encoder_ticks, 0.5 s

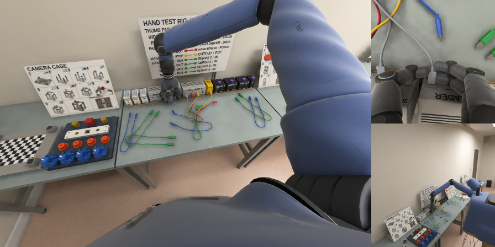R joints 107 21 -118 97 -67 12 71, 791 -58 31, 1 0 -100, -7 100 -1, 8, tips 0 -19 158, 15 9 159, -15 15 160. Torso joints 605. Base. Head -12 52. Camera 131 -19 613, 60 -13 -79, -21 -98 0
3261,2287,706,3149,1287,2187,2853,8,0,-19,158,15,9,159,-15,15,160,605,0,0,2048,1912,2639

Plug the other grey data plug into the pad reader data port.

3265,2281,699,3137,1292,2196,2848,0,0,-5,151,15,-2,154,-15,3,154,602,0,0,2048,1912,2639
